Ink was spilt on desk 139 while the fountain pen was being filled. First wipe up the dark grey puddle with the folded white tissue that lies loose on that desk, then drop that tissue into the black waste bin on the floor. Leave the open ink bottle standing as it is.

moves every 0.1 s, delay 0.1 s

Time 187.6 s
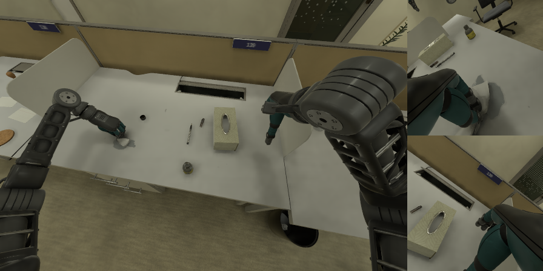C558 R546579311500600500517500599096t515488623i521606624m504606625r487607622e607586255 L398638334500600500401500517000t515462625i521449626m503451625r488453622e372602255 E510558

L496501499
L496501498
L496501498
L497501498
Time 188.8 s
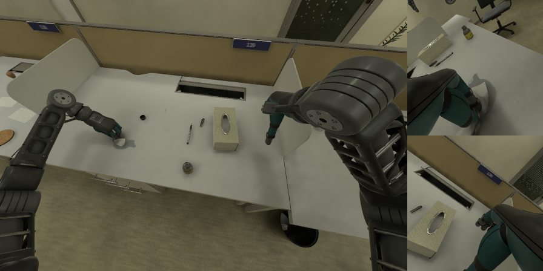C558 R546579311500600500517500599096t515488623i521606624m504606625r487607622e607586255 L394638333500600500401500517000t515462625i521449626m503451625r488453622e371601254 E510558

hold
hold
hold
hold
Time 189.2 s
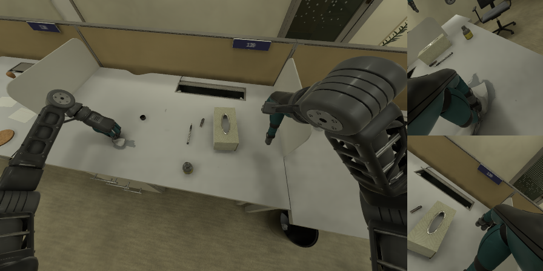C558 R546579311500600500517500599096t515488623i521606624m504606625r487607622e607586255 L393638333500600500401500517000t515462625i521449626m503451625r488453622e371601254 E510558

hold
hold
hold
hold
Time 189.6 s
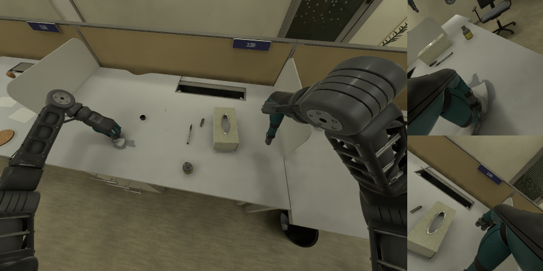C558 R546579311500600500517500599096t515488623i521606624m504606625r487607622e607586255 L393638333500600500401500517000t515462625i521449626m503451625r488453622e371601254 E510558

hold
hold
hold
hold
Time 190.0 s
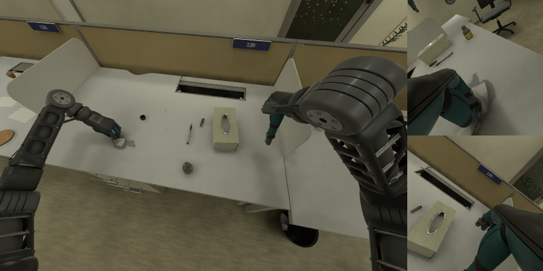C558 R546579311500600500517500599096t515488623i521606624m504606625r487607622e607586255 L393638333500600500401500517000t515462625i521449626m503451625r488453622e371601254 E510558

hold
hold
hold
hold
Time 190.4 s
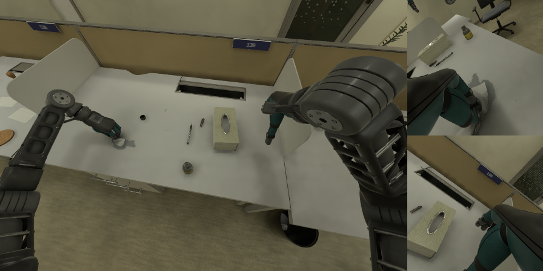C558 R546579311500600500517500599096t515488623i521606624m504606625r487607622e607586255 L393638333500600500401500517000t515462625i521449626m503451625r488453622e371601254 E510558

hold
hold
hold
hold
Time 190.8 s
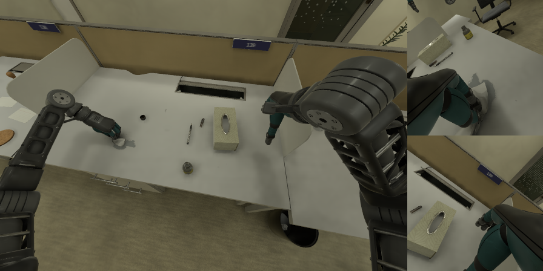C558 R546579311500600500517500599096t515488623i521606624m504606625r487607622e607586255 L393638333500600500401500517000t515462625i521449626m503451625r488453622e371601254 E510558

hold
hold
hold
hold
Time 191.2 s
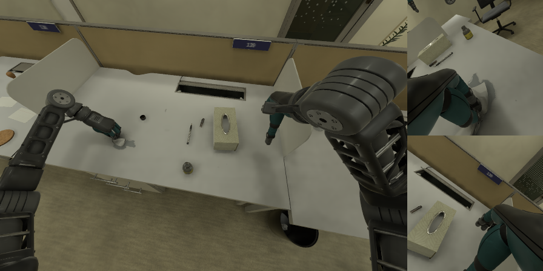C558 R546579311500600500517500599096t515488623i521606624m504606625r487607622e607586255 L393638333500600500401500517000t515462625i521449626m503451625r488453622e371601254 E510558

hold
hold
hold
hold
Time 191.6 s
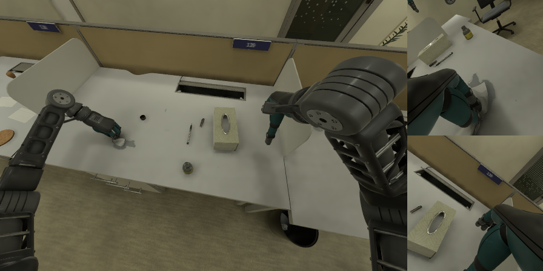C558 R546579311500600500517500599096t515488623i521606624m504606625r487607622e607586255 L393638333500600500401500517000t515462625i521449626m503451625r488453622e371601254 E510558

hold
hold
hold
hold
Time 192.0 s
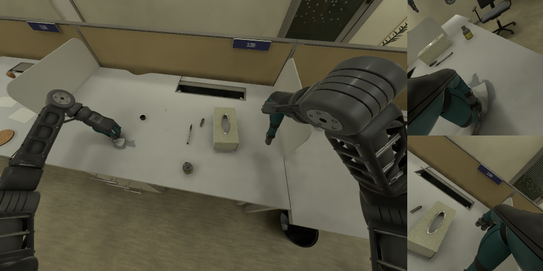C558 R546579311500600500517500599096t515488623i521606624m504606625r487607622e607586255 L393638333500600500401500517000t515462625i521449626m503451625r488453622e371601254 E510558

hold
hold
hold
hold
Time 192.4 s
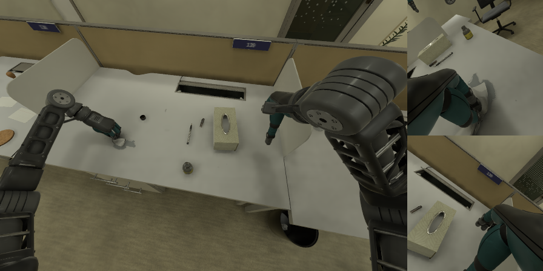C558 R546579311500600500517500599096t515488623i521606624m504606625r487607622e607586255 L393638333500600500401500517000t515462625i521449626m503451625r488453622e371601254 E510558

hold
hold
hold
hold
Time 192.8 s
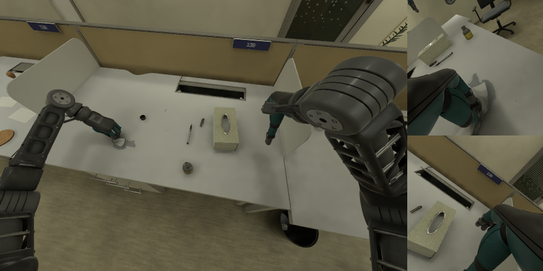C558 R546579311500600500517500599096t515488623i521606624m504606625r487607622e607586255 L393638333500600500401500517000t515462625i521449626m503451625r488453622e371601254 E510558

hold
hold
hold
hold
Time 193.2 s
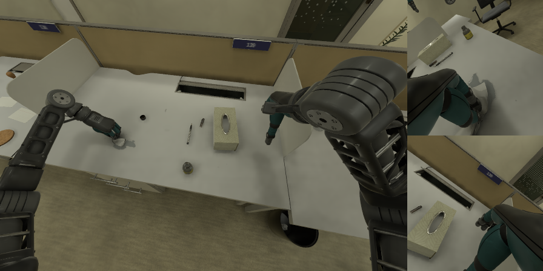C558 R546579311500600500517500599096t515488623i521606624m504606625r487607622e607586255 L393638333500600500401500517000t515462625i521449626m503451625r488453622e371601254 E510558

hold
hold
hold
hold
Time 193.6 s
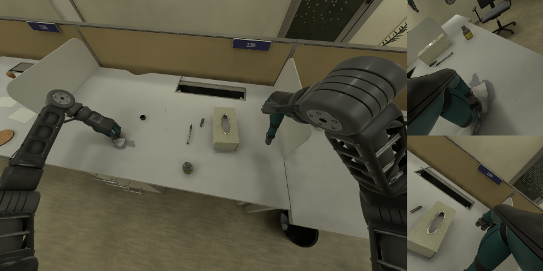C558 R546579311500600500517500599096t515488623i521606624m504606625r487607622e607586255 L393638333500600500401500517000t515462625i521449626m503451625r488453622e371601254 E510558

hold
hold
hold
hold
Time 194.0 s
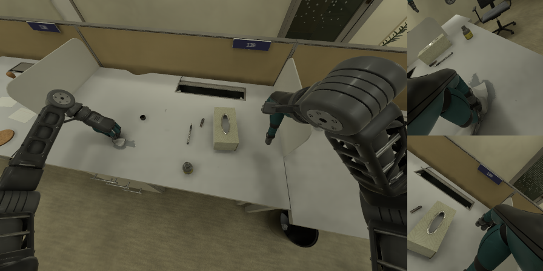C558 R546579311500600500517500599096t515488623i521606624m504606625r487607622e607586255 L393638333500600500401500517000t515462625i521449626m503451625r488453622e371601254 E510558

hold
hold
hold
hold
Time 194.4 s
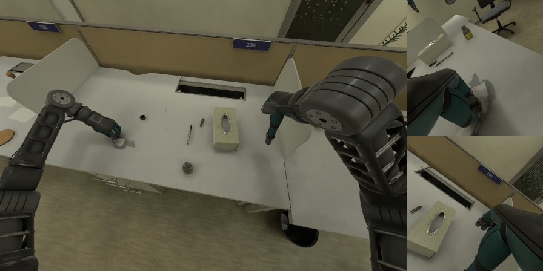C558 R546579311500600500517500599096t515488623i521606624m504606625r487607622e607586255 L393638333500600500401500517000t515462625i521449626m503451625r488453622e371601254 E510558

hold
L500499499
L500497499
L501494499
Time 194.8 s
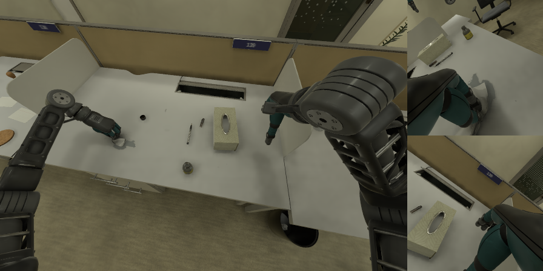C558 R546579310500600500517500599096t515488623i521606624m504606625r487607622e607586255 L393637333500600500401500517000t515462625i521449626m503451625r488453622e371600253 E510558

L501492499
L501490498
L501489497
L503491495499500500500
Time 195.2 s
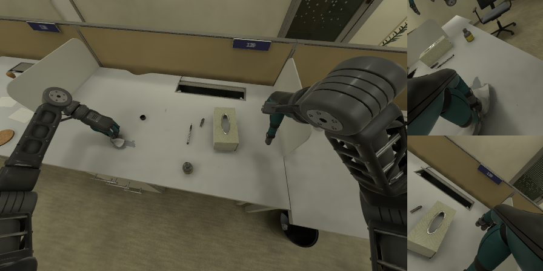C558 R546579311500600500517500599096t515488623i521606624m504606625r487607622e607586255 L394633332500600500401500517000t515462625i521449626m503451625r488453622e370599253 E510558

L504494493497500500500
L505495492497499500500
L506496491497499500500
L506496490497500500500e494494495
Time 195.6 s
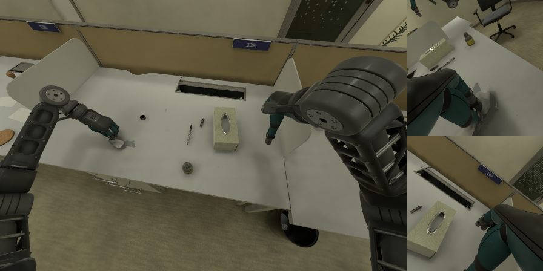C558 R546579311500600500517500599096t515488623i521606624m504606625r487607622e607586255 L396631328500600496401500516000t515462625i521449626m503451625r488453622e369599251 E510558

L506496490497500501500e493491495
L506498490497500501500e493491494
L506501489497500500500e494494493
L506501489497500500500e495496493
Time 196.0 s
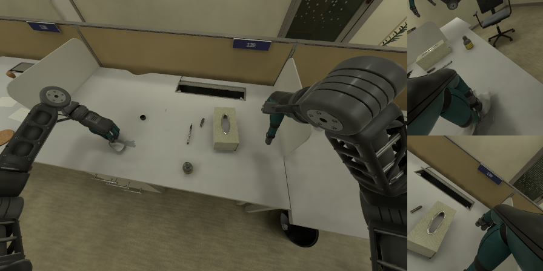C558 R546579311500600500517500599096t515488623i521606624m504606625r487607622e607586255 L398630324499600492401500516000t515462625i521449626m503451625r488453622e366595249 E510558

L506501489498500500500
L505502490498500500500
L505501491498500500500
L505501492498500500500
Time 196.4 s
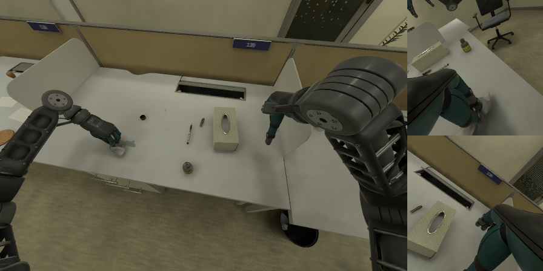C558 R546579311500600500517500599096t515488623i521606624m504606625r487607622e607586255 L401631319498599489401500516000t515462625i521449626m503451625r488453622e364594246 E510558

L504501492498500500500
L503501493498500500500
L503501495
hold
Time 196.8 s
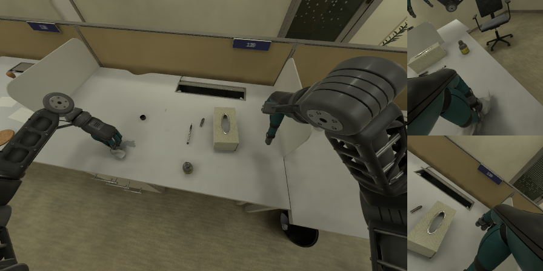C558 R546579311500600500517500599096t515488623i521606624m504606625r487607622e607586255 L402631316498599487401501516000t515462625i521449626m503451625r488453622e363593245 E510558

L500500500
hold
hold
hold
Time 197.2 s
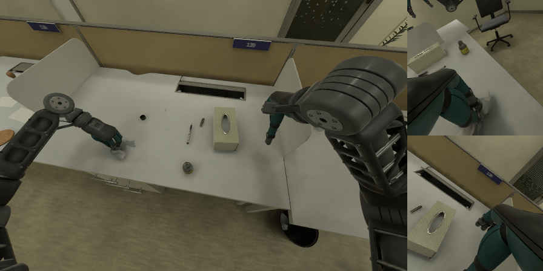C558 R546579311500600500517500599096t515488623i521606624m504606625r487607622e607586255 L402631316498599486401501516000t515462625i521449626m503451625r488453622e363593245 E510558

hold
hold
hold
hold
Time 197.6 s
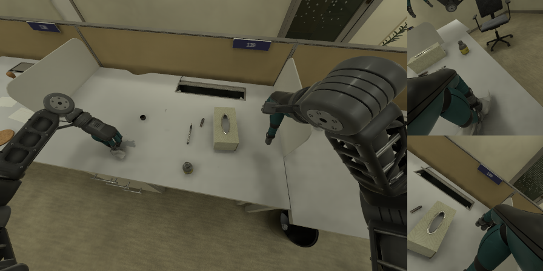C558 R546579311500600500517500599096t515488623i521606624m504606625r487607622e607586255 L402631316498599486401501516000t515462625i521449626m503451625r488453622e363593245 E510558

hold
hold
hold
hold
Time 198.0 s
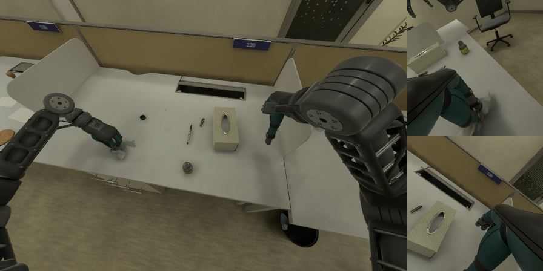C558 R546579311500600500517500599096t515488623i521606624m504606625r487607622e607586255 L402631316498599486401501516000t515462625i521449626m503451625r488453622e363594245 E510558

hold
hold
hold
hold
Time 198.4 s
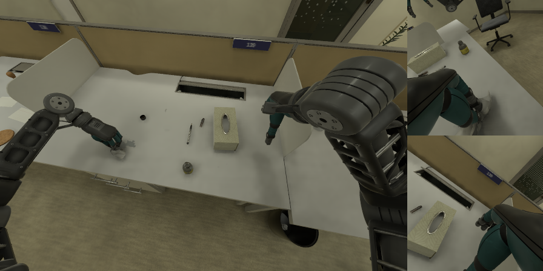C558 R546579311500600500517500599096t515488623i521606624m504606625r487607622e607586255 L402631316498599486401501516000t515462625i521449626m503451625r488453622e363594245 E510558

hold
hold
hold
hold
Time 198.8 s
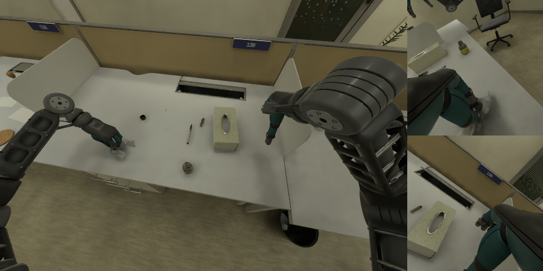C558 R546579311500600500517500599096t515488623i521606624m504606625r487607622e607586255 L402631316498599486401501516000t515462625i521449626m503451625r488453622e363594245 E510558

L499501500
L498502501
L498503501
L498503501
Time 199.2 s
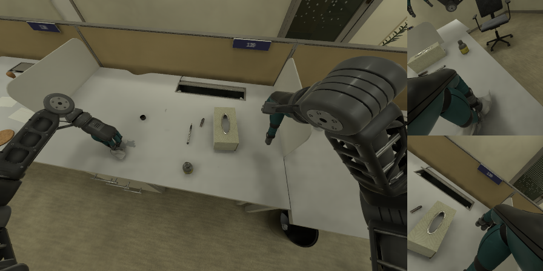C558 R546579311500600500517500599096t515488623i521606624m504606625r487607622e607586255 L402632317498599486401501516000t515462625i521449626m503451625r488453622e363594245 E510558

L498504501
L498503502
L498503502
L498504501
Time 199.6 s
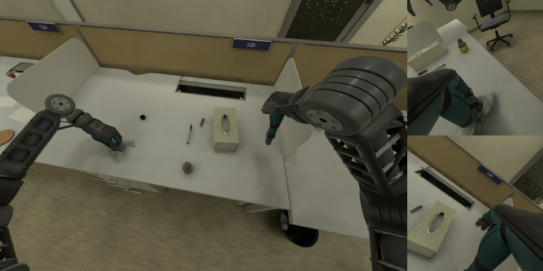C558 R546579311500600500517500599096t515488623i521606624m504606625r487607622e607586255 L401633317498599486401501516000t515462625i521449626m503451625r488453622e364594245 E510558

L499505501
L499504501
L499503501
L499504501
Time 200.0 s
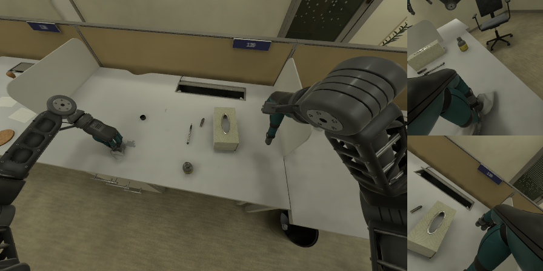C558 R546579311500600500517500599096t515488623i521606624m504606625r487607622e607586255 L400635318498599486401501516000t515462625i521449626m503451625r488453622e364595245 E510558

L499505501
L500504500
L500504500
L500504500
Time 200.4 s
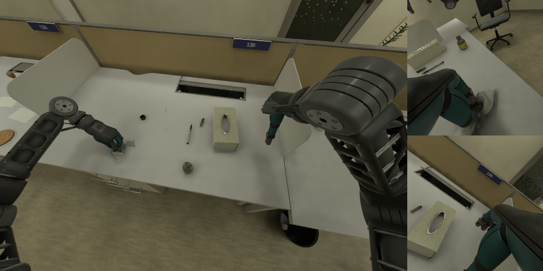C558 R546579311500600500517500599096t515488623i521606624m504606625r487607622e607586255 L400637318498599486401501516000t515462625i521449626m503451625r488453622e364596245 E510558

L500504500
L500504500
L500500500
hold
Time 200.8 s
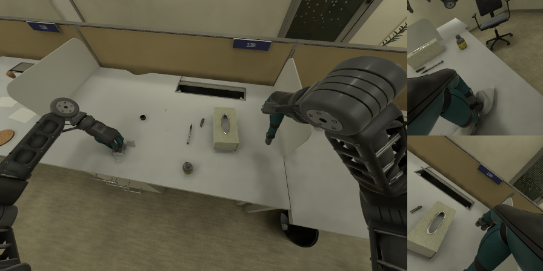C558 R546579311500600500517500599096t515488623i521606624m504606625r487607622e607586255 L400637318498599487401501516000t515462625i521449626m503451625r488453622e364596245 E510558

hold
hold
hold
hold
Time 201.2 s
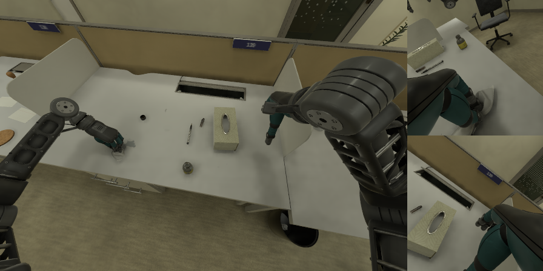C558 R546579311500600500517500599096t515488623i521606624m504606625r487607622e607586255 L400637318498599486401501516000t515462625i521449626m503451625r488453622e364596245 E510558

L501500500t501488497i500509497m501503499
L502500500t501491498i500507498
L503500499
L503500499
